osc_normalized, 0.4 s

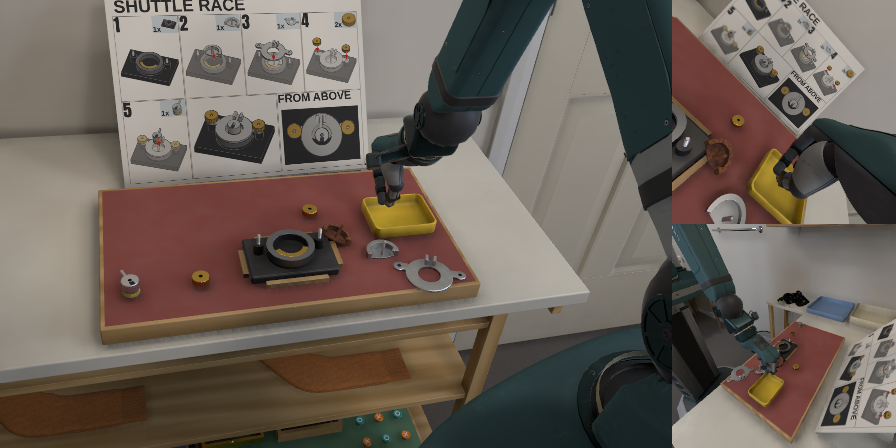R 596 -157 85, -1 -2 -100, 96 -28 0, 0, tips 8 43 121, 18 47 121, 6 43 71. Base. Camera -46 398 689, 63 -47 -62, -53 -84 9

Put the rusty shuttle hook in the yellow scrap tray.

[-0.001, 0.211, 0.018, -0.005, -0.004, 0.095, 0.77, 0.014, -0.004, 0.001, -0.001, 0.007, -0.002, 0.003, -0.003, 0.006, 0.000, 0.000, 0.000]
